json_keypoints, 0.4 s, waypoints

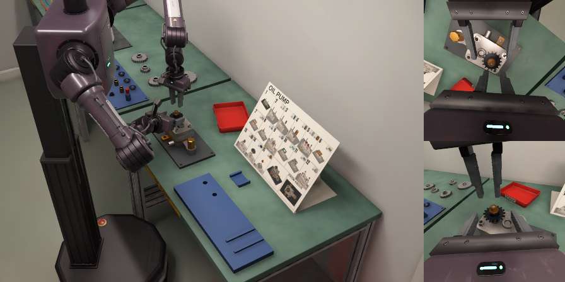R 326 109 105, 47 80 -37, 86 -50 0, 75. L 341 148 147, 0 0 -100, -82 57 0, 26. Base. Camera 490 -1447 1256, 0 77 -63, 100 0 0
{"right": {"points": [270.3, 12.3, 150.2, 285.4, 132.5, 105.6, 367.1, 84.8, 105.2]}, "left": {"points": [341.1, 148.2, 267.4, 321.9, 160.8, 147.4, 359.5, 134.4, 147.4]}, "base": [0.0, 0.0, 0.000]}

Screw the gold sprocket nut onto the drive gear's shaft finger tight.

{"right": {"points": [252.6, -25.6, 173.7, 267.1, 93.2, 125.7, 348.8, 45.6, 125.7]}, "left": {"points": [350.2, 216.3, 279.9, 325.7, 215.1, 159.9, 374.5, 217.4, 159.8]}, "base": [0.0, -0.2, 0.000]}
